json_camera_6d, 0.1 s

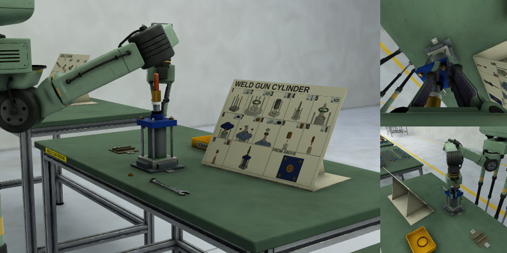R -96 -49 1727, -2 100 2, 98 2 20, 13. Base. Camera 408, 0 -99 -17
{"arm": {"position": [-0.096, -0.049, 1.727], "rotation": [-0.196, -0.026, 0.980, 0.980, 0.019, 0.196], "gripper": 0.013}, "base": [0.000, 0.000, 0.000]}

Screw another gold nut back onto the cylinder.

{"arm": {"position": [-0.093, -0.048, 1.727], "rotation": [0.343, -0.011, 0.939, 0.939, 0.029, -0.342], "gripper": 0.010}, "base": [0.000, 0.000, 0.000]}
